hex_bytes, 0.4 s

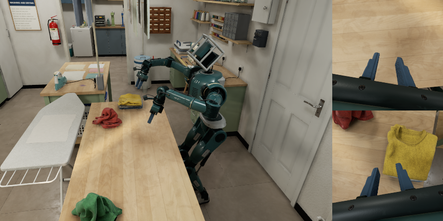R -222 698 1799, -39 91 -15, -51 -8 85, 35. L -82 700 1234, -37 93 -1, 13 6 99, 35. Base. Camera 1790, 1 46 89, 100 -2 0

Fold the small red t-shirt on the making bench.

800800800800800800AEA800800800800800800AEA7FB9DA80C
